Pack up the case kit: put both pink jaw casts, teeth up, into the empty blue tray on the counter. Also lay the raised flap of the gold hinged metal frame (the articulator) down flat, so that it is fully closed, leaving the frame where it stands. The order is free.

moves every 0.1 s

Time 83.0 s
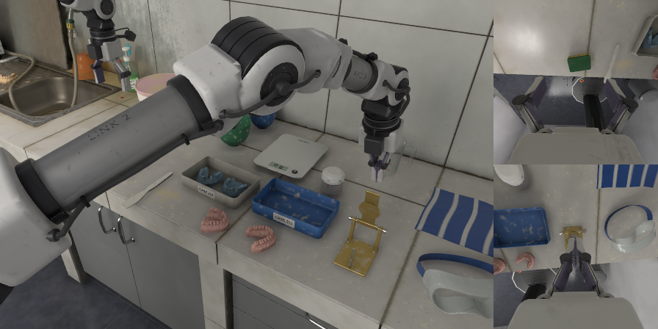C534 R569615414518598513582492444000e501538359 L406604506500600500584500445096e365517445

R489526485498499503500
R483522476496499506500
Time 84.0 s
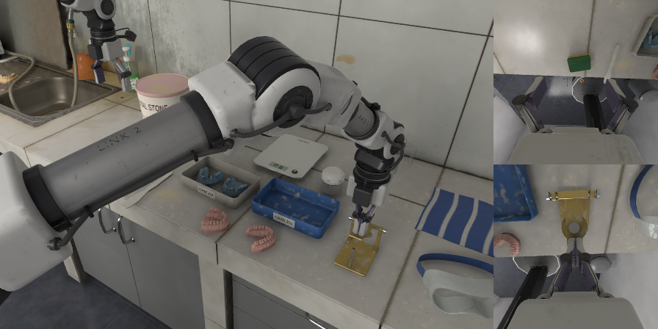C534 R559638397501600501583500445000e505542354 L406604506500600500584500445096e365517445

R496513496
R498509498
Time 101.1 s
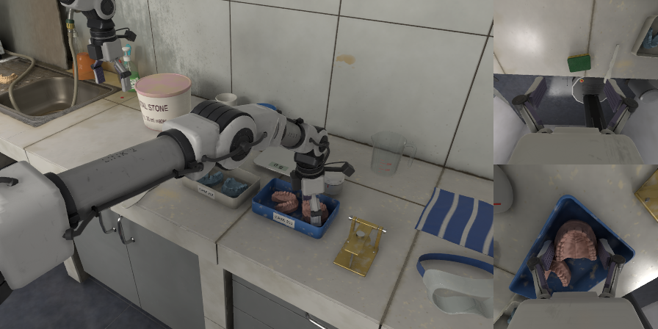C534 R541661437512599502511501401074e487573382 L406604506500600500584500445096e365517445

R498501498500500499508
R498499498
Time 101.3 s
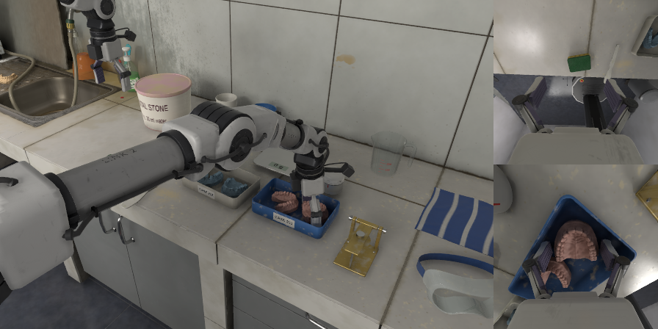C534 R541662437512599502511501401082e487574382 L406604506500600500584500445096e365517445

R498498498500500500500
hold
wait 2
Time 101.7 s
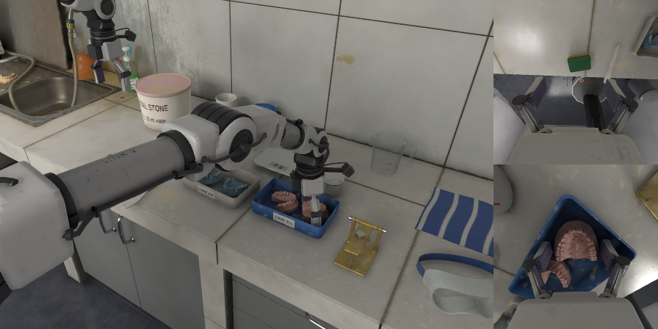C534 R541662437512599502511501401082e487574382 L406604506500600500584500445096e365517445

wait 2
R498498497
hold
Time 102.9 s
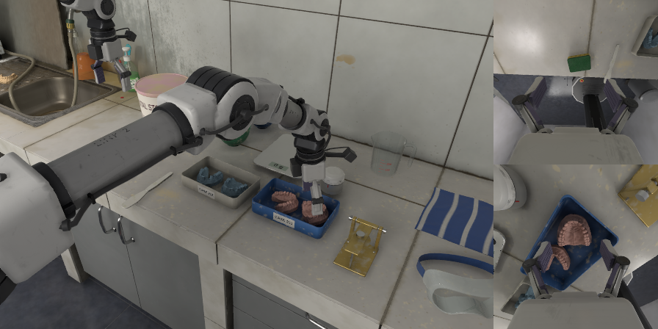C534 R540650436513599502511501401082e488556381 L406604506500600500584500445096e365517445

R486444479
R483453478
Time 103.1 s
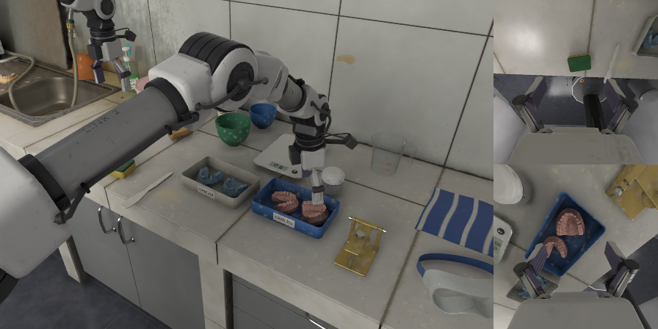C534 R538637432513599503511502401096e487543378 L406604506500600500584500445096e365517445

R484463480
R489478487
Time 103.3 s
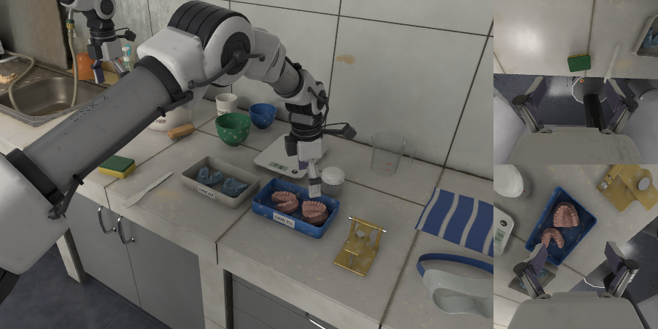C534 R536631429513599503511502401096e486533374 L406604506500600500584500445096e365517445

hold
hold
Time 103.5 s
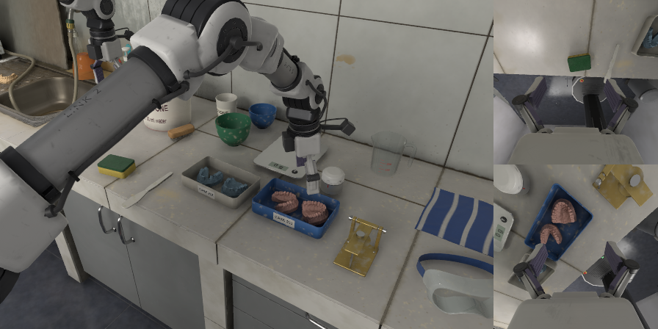C534 R534627427513599503511501401096e485530373 L405604506500600500584500445096e365518445

hold
hold
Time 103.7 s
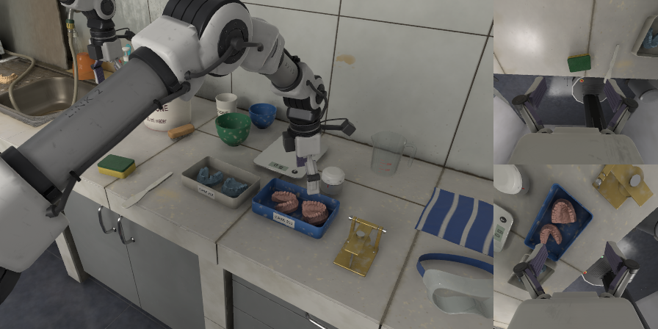C534 R534628427512599502511501401096e485531373 L406604506500600500584500445096e365518445

hold
hold
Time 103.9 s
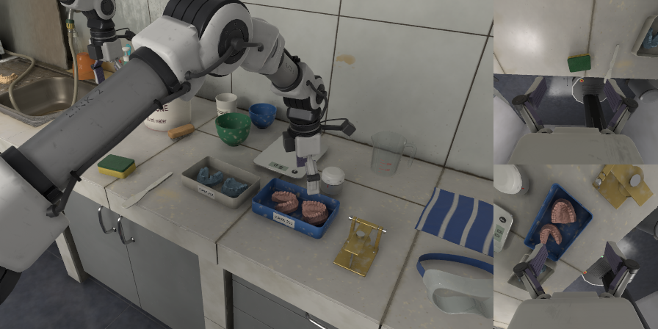C534 R534628427512599502511501401096e485531373 L406604506500600500584500445096e365517445

hold
R499499500
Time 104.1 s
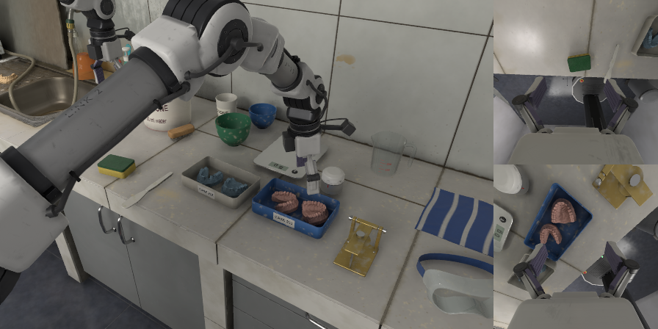C534 R534628427512599502511501401096e485531373 L406604506500600500584500445096e365517445

hold
hold
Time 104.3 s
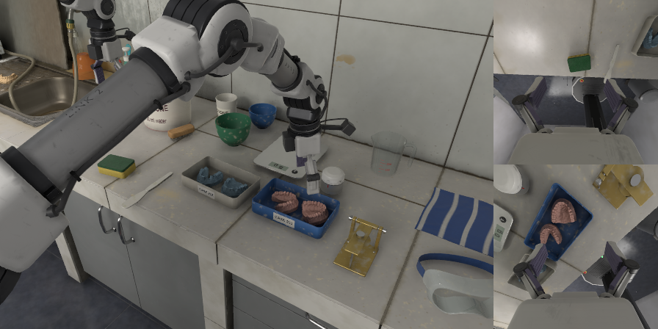C534 R534628427512599502511501401096e485531373 L406604506500600500584500445096e365517445

hold
hold
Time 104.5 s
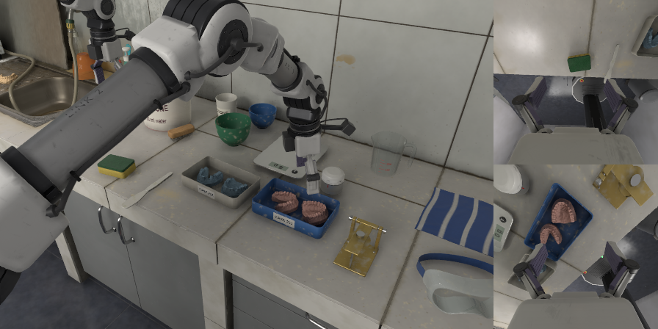C534 R534628427512599502511501401096e485531373 L406604506500600500584500445096e365517445

hold
hold
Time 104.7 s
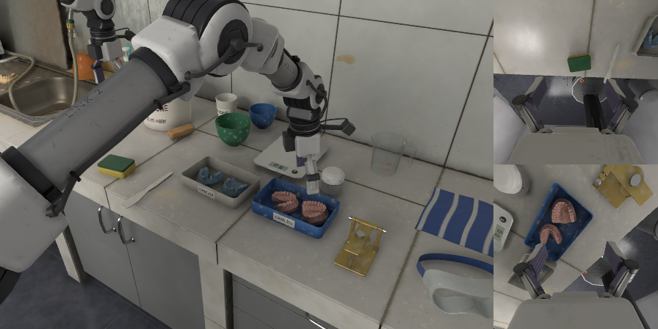C534 R534628427512599502511501401096e485531373 L406604506500600500584500445096e365517445

hold
hold
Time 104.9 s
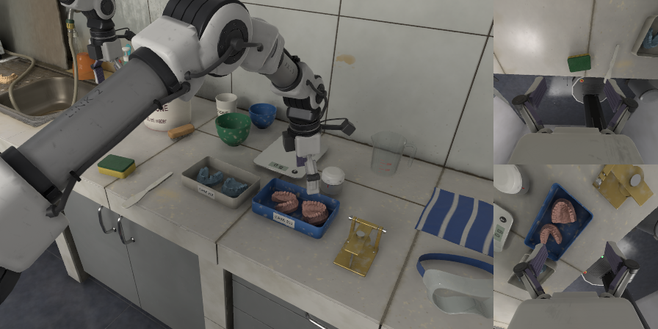C534 R534628427512599502511501401096e485531373 L406604506500600500584500445096e365517445

done
